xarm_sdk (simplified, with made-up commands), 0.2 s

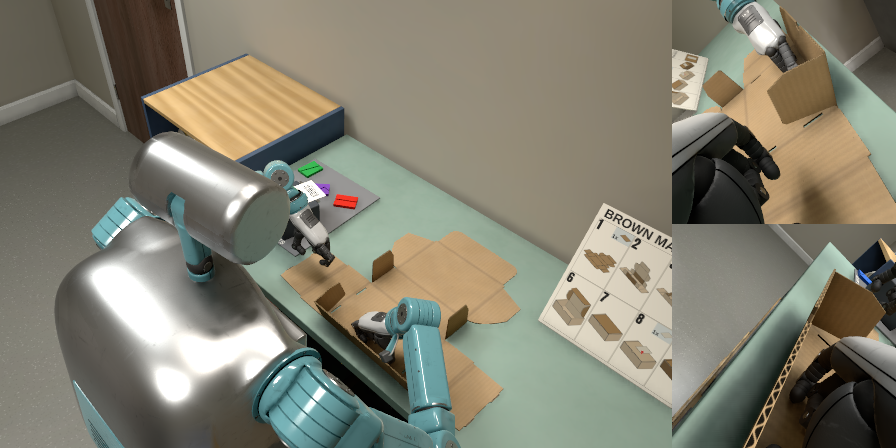R 402 -26 -3, 0 -3 -100, 5 100 -3, 25, tips 16 20 106, 17 75 105, 6 44 73. L 455 231 54, 1 1 -100, -17 98 1, 28, tips 17 -17 106, 16 -76 108, 6 -44 74. Base. Camera -238 -596 1146, 50 54 -67, 73 -68 0
right.set_servo_cartesian([401.9, -26.3, -3.2, -178.1, 0.3, 177.3])
right.set_gripper_position(221)
right.move_thumb(16.1, 19.6, 105.8)
right.move_index(16.6, 75.4, 104.8)
right.move_middle(6.1, 43.6, 72.5)
left.set_servo_cartesian([454.8, 231.3, 53.8, 179.6, 0.4, -170.1])
left.set_gripper_position(244)
left.move_thumb(16.6, -17.4, 106.4)
left.move_index(16.2, -76.3, 107.7)
left.move_middle(6.1, -43.5, 73.9)
base.move(0.0, 0.0, 0.0)

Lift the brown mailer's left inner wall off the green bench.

right.set_servo_cartesian([400.4, -30.2, -17.5, -177.3, -0.3, 177.4])
right.set_gripper_position(240)
right.move_thumb(16.1, 18.1, 106.6)
right.move_index(15.6, 76.7, 107.6)
right.move_middle(6.2, 43.6, 72.2)
left.set_servo_cartesian([456.2, 260.0, 33.0, 185.9, 0.1, -167.5])
left.set_gripper_position(243)
left.move_thumb(16.5, -18.0, 105.9)
left.move_index(16.2, -76.4, 107.7)
left.move_middle(6.1, -44.2, 73.3)
base.move(-0.1, 0.0, 0.0)
